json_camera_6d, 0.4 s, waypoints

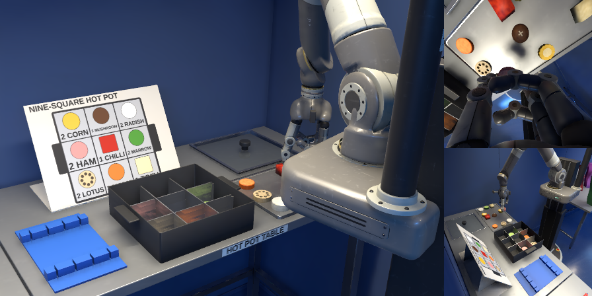R 243 20 1491, -1 92 39, 100 4 -6, 49, tips 0 -59 186, 30 -26 118, 0 13 190, -30 -25 119. Base. Camera 725, 3 -92 -38
{"arm": {"position": [0.243, 0.020, 1.491], "rotation": [0.070, -0.384, 0.921, 0.998, 0.035, -0.061], "gripper": 0.049, "thumb": [0.000, -0.059, 0.186], "index": [0.030, -0.026, 0.118], "middle": [0.000, 0.013, 0.190], "ring": [-0.030, -0.025, 0.119]}, "base": [0.000, 0.000, 0.000]}

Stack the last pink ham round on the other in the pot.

{"arm": {"position": [0.112, 0.041, 1.427], "rotation": [0.094, -0.375, 0.922, 0.995, 0.059, -0.078], "gripper": 0.046, "thumb": [0.000, -0.057, 0.187], "index": [0.031, -0.026, 0.118], "middle": [0.000, 0.011, 0.190], "ring": [-0.030, -0.026, 0.120]}, "base": [0.000, 0.000, 0.000]}
